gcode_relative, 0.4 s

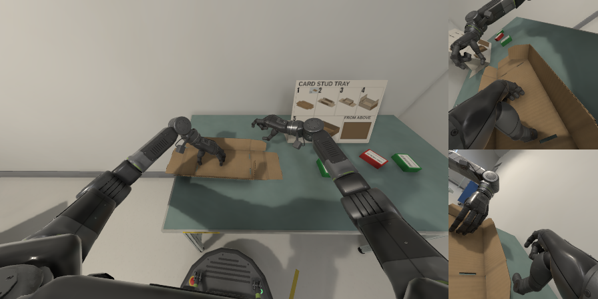R 635 -91 98, 25 55 -80, 34 72 60, 41, tips 15 8 117, 15 85 118, 6 44 74, -10 40 66, -22 39 59. L 494 118 16, -8 -2 -100, -11 99 -1, 79, tips 15 1 124, 21 -94 126, 4 -93 123, -12 -95 122, -28 -94 107. Base. Head 6 46. Camera 94 8 571, 66 8 -75, 11 -99 -1

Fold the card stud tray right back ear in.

T1 G91 G1 X2.8 Y4.1 Z-34.3 A1.5 B-0.9 C-0.1 S41.3
T2 G91 G1 X0.6 Y0.6 Z-0.4 A0.0 B0.1 C0.0 S77.9
